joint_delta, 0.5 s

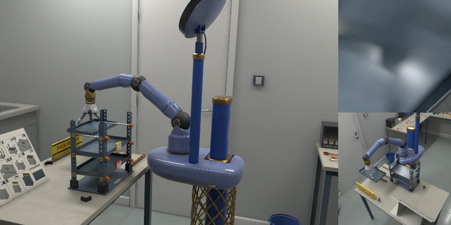R joints 11 50 15 55 -12 75 1, 663 -47 190, 1 0 -100, 100 0 1, 142, tips 0 -99 132, 96 53 130, -96 52 130. Torso joints 589. Base. Camera -496 1843 738, 32 -93 -20, -94 -33 3

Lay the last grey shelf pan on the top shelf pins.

R547402505517518585457500t500466464i501520481m498521481
